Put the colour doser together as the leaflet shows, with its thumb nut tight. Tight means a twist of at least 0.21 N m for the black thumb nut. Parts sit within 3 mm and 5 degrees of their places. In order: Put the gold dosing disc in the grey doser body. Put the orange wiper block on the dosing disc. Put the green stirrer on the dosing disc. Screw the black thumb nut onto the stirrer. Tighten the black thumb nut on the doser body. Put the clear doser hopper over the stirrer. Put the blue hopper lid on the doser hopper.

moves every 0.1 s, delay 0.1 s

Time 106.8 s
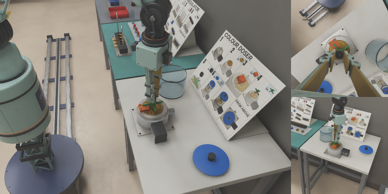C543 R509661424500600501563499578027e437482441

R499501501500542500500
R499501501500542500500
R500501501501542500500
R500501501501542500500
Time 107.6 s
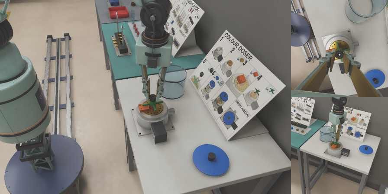C543 R508661424501600500595499469027e438482441

R500501500501542500500
R500501500501542500500
R500501500501542500500
R500501501500542500500
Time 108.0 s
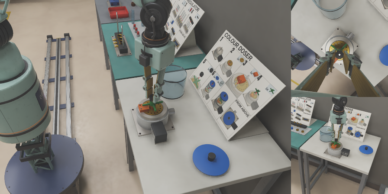C543 R508661424501600500560500420027e438482441

R500501501500539500500
R500501500500534500500
R500501500500527500500
R500501500500520500500
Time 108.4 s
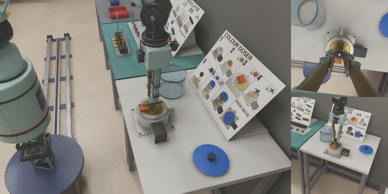C543 R508661424500600499515499401027e438482441

R500501500500511500500
hold
hold
R500501500500500500514
R500501500500500500513
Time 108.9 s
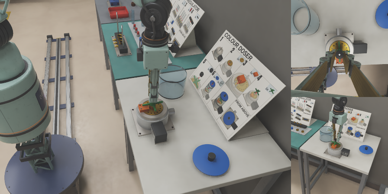C543 R508661424500600499506499400027e438482441

hold
hold
R500500500500499500500
R500500500500491500500
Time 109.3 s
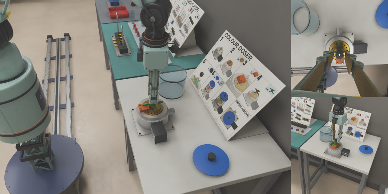C543 R508661424500600499506499400040e438482441

R500500500500480500500
R500500500500469500500
R500500500500461500500
R500500500500458500500
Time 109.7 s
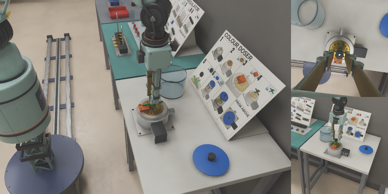C543 R508661424500600500538499407040e438482441

R500500500500458500500
R500500500500458500500
R500500500500458500500
R500500500500458500500
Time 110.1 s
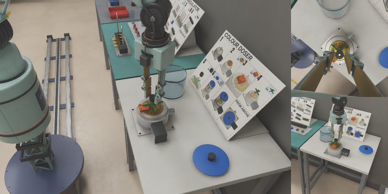C543 R508661424501600500585499447040e438482441

R500500500500458500500
R500500500500458500500
R500500500500458500500
R500500500500458500500
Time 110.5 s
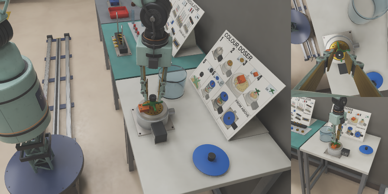C543 R508661424501600500600499505040e438482441

R500500500500458500500
R500500500500458500500
R500500500500458500500
R500500500500459500500
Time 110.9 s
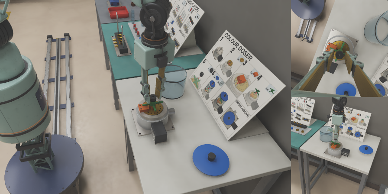C543 R508661424501600501579499562040e438482441

R500500500500458500500
R500500500500458500500
R500500500500458500500
R500500500500459500500
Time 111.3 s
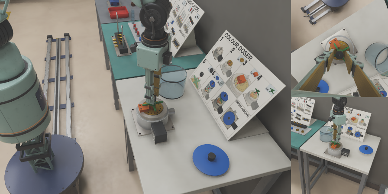C543 R509661425500600501529499596040e438482441

R500500500500458500500
R500500500500458500500
R500500500500458500500
R500500500499458500500
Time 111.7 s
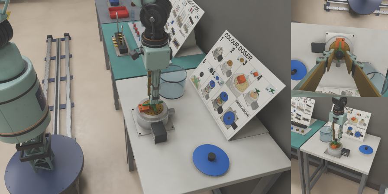C543 R508661425500600501468499595040e438482441

R500500500499458500500
R500500501500458500500
R500500500500459500500
R500500500500458500500
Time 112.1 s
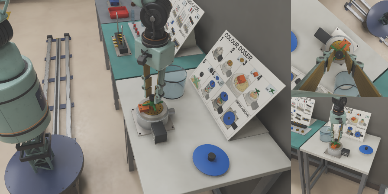C543 R508661425499600500419500559040e438482441

R500500500500458500500
R500500500500458500500
R500500500500458500500
R500500500500458500500
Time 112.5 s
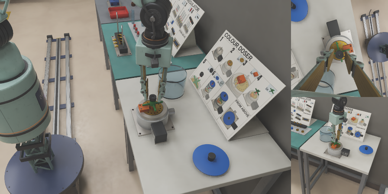C543 R508661425500600500400500502040e438482441

R500500500500458500500
R500500500500459500500
R500500500500459500500
R500500500500459500500
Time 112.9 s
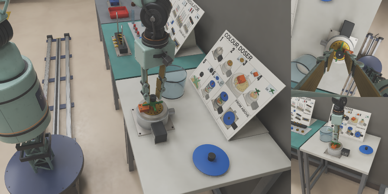C543 R508661425500600499417499444040e438482441

R500500500500464500500
R500500500500471500500
R500500500500483500500
hold
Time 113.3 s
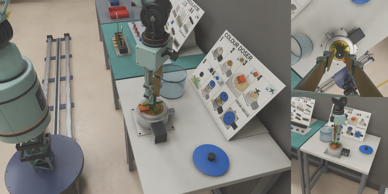C543 R508661425500600499453499412040e438482441

R499500500500499500500
hold
hold
R501500500500501500460
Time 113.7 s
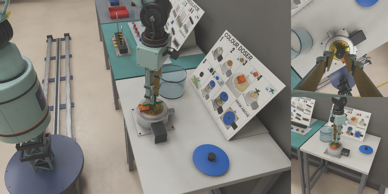C543 R507661425500600499455499411040e438482441

hold
R500500500
hold
hold
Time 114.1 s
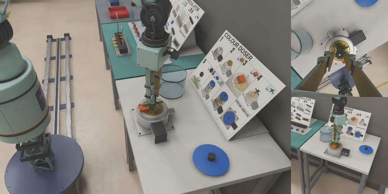C543 R507661425500600499454499411029e438482441

hold
R500500500500501500500
R500500500500509500500
R500500500500520500500
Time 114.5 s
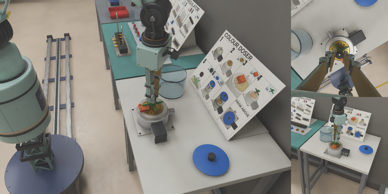C543 R508661425500600499450499413029e438482441

R500500500500531500500
R500500500500538500500
R500500500500541500500
R500500500500542500500
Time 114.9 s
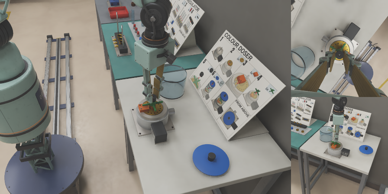C543 R508661425500600499414499449029e438482441

R500500500500542500500
R500500500500542500500
R500500500500542500500
R500500500500542500500
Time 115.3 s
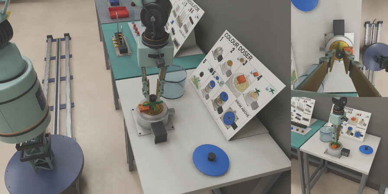C543 R508661425499600500400499508029e438482441

R500500500500542500500
R499500500500542500500
R499500500500542500500
R499500500500542500500
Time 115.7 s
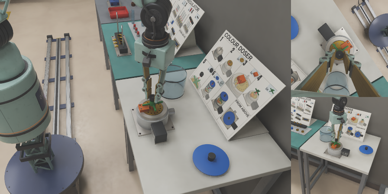C543 R508661425499600500423499564029e438482441

R499500500500542500500
R499500500500542500500
R499500500500542500500
R499500500500542500500
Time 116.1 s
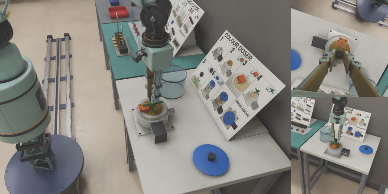C543 R509661425499600501474499597029e438482441

R499500500500542500500
R499500500500542500500
R499500500500542500500
R499500500500542500500
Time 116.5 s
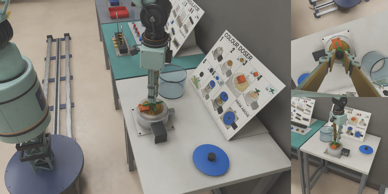C543 R509661425500600501535499594029e438482441

R499500500500542500500
R499500500500542500500
R499500501500542500500
R500500501500542500500
